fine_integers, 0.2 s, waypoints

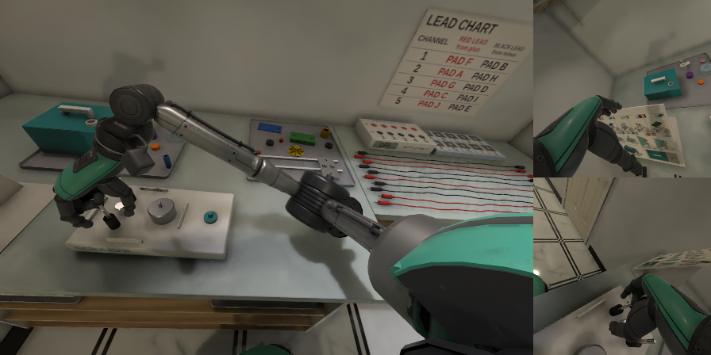R 480 69 884, -1 3 -100, 1 100 3, 30, tips 15 15 125, 15 78 125, 6 43 73, -10 41 61, -22 40 55. L 591 287 1179, -1 0 -100, -100 -1 1, 96, tips 15 12 123, 21 -106 124, 4 -106 125, -13 -107 122, -28 -104 102. Base. Head -31 33. Camera 172 -45 1217, 58 -43 -69, -50 -86 11
48045,6950,88421,-177,-31324,-439,2996,1483,1548,12456,1452,7752,12522,609,4337,7274,-967,4098,6071,-2190,3971,5546,59070,28693,117906,22276,-22144,-120,9600,1506,1199,12309,2110,-10566,12423,398,-10620,12530,-1254,-10690,12154,-2814,-10437,10222,0,0,0,-5331,5786

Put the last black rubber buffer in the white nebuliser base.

48005,6986,88351,-50,-31324,-440,3112,1495,1489,12456,1448,7800,12515,609,4437,7974,-971,3985,6389,-2190,3971,5846,59014,28685,117959,22280,-22147,-112,9600,1505,1199,12309,2110,-10566,12423,398,-10620,12530,-1255,-10690,12154,-2815,-10437,10222,-2,-11,3,-5331,5786
